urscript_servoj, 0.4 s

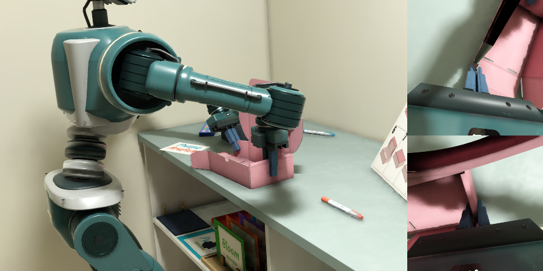R joints 70 34 -88 103 72 -85 65, 425 -109 837, 0 1 -100, 9 -100 -1, 12. L joints 81 55 -108 104 97 -37 -30, 461 156 839, 17 -53 -83, -94 -33 2, 2. Torso joints 392. Base. Camera -323 -1408 1338, 38 89 -25, 91 -41 -8
servoj([1.2298, 0.5856, -1.5391, 1.7950, 1.2592, -1.4760, 1.1262]) # right
rq_move(227) # right
servoj([1.4158, 0.9526, -1.8767, 1.8088, 1.6911, -0.6455, -0.5262]) # left
rq_move(250) # left
set_torso([0.392])
set_base([0.000, 0.000, 0.0000])

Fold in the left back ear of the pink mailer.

servoj([1.2287, 0.5850, -1.5446, 1.7973, 1.2506, -1.4780, 1.1311]) # right
rq_move(237) # right
servoj([1.4149, 0.9539, -1.8751, 1.8087, 1.6948, -0.6448, -0.5288]) # left
rq_move(255) # left
set_base([0.000, 0.000, 0.0004])
